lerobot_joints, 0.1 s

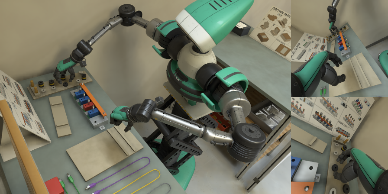R joints 98 76 -106 104 56 -51 57, 540 -380 900, 0 0 -100, 97 -24 0, 34, tips 15 22 124, 24 71 126, 6 71 125, -10 40 67, -22 39 60. L joints 116 57 -107 114 113 -49 -25, 445 93 1012, 1 -1 -100, -28 96 -1, 34, tips 15 -23 124, 23 -71 125, 6 -71 125, -10 -40 66, -21 -39 60. Torso joints 259. Base. Camera 800 638 1801, -46 -57 -68, -85 50 16
{"right_j1.pos": 98.2, "right_j2.pos": 75.6, "right_j3.pos": -106.0, "right_j4.pos": 104.0, "right_j5.pos": 55.8, "right_j6.pos": -51.5, "right_j7.pos": 57.1, "right_grip.pos": 36, "right_thumb_x.pos": 14.7, "right_thumb_y.pos": 21.9, "right_thumb_z.pos": 124.3, "right_index_x.pos": 23.7, "right_index_y.pos": 71.2, "right_index_z.pos": 125.6, "right_middle_x.pos": 6.4, "right_middle_y.pos": 71.1, "right_middle_z.pos": 125.4, "right_ring_x.pos": -10.4, "right_ring_y.pos": 40.4, "right_ring_z.pos": 66.5, "right_little_x.pos": -21.8, "right_little_y.pos": 38.7, "right_little_z.pos": 59.8, "left_j1.pos": 115.6, "left_j2.pos": 57.0, "left_j3.pos": -107.5, "left_j4.pos": 114.1, "left_j5.pos": 113.5, "left_j6.pos": -49.3, "left_j7.pos": -24.8, "left_grip.pos": 35, "left_thumb_x.pos": 15.0, "left_thumb_y.pos": -22.7, "left_thumb_z.pos": 124.1, "left_index_x.pos": 23.4, "left_index_y.pos": -71.2, "left_index_z.pos": 125.2, "left_middle_x.pos": 6.2, "left_middle_y.pos": -71.1, "left_middle_z.pos": 125.2, "left_ring_x.pos": -9.9, "left_ring_y.pos": -40.2, "left_ring_z.pos": 66.1, "left_little_x.pos": -21.0, "left_little_y.pos": -39.1, "left_little_z.pos": 59.8, "t1.pos": 259.4, "forward.pos": 0.0, "left.pos": 0.0, "turn_left.pos": 0.0}

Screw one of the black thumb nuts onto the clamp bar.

{"right_j1.pos": 96.3, "right_j2.pos": 74.9, "right_j3.pos": -106.5, "right_j4.pos": 103.1, "right_j5.pos": 53.9, "right_j6.pos": -49.6, "right_j7.pos": 58.8, "right_grip.pos": 35, "right_thumb_x.pos": 14.9, "right_thumb_y.pos": 21.4, "right_thumb_z.pos": 124.3, "right_index_x.pos": 23.6, "right_index_y.pos": 71.3, "right_index_z.pos": 125.6, "right_middle_x.pos": 6.4, "right_middle_y.pos": 71.2, "right_middle_z.pos": 125.4, "right_ring_x.pos": -10.4, "right_ring_y.pos": 40.5, "right_ring_z.pos": 65.9, "right_little_x.pos": -21.5, "right_little_y.pos": 38.6, "right_little_z.pos": 59.8, "left_j1.pos": 115.6, "left_j2.pos": 57.0, "left_j3.pos": -107.5, "left_j4.pos": 114.1, "left_j5.pos": 113.5, "left_j6.pos": -49.3, "left_j7.pos": -24.8, "left_grip.pos": 35, "left_thumb_x.pos": 15.1, "left_thumb_y.pos": -22.4, "left_thumb_z.pos": 124.1, "left_index_x.pos": 23.4, "left_index_y.pos": -70.8, "left_index_z.pos": 125.1, "left_middle_x.pos": 6.2, "left_middle_y.pos": -71.1, "left_middle_z.pos": 125.1, "left_ring_x.pos": -10.0, "left_ring_y.pos": -40.2, "left_ring_z.pos": 65.9, "left_little_x.pos": -21.6, "left_little_y.pos": -39.1, "left_little_z.pos": 59.2, "t1.pos": 259.4, "forward.pos": 0.1, "left.pos": 0.1, "turn_left.pos": 0.0}
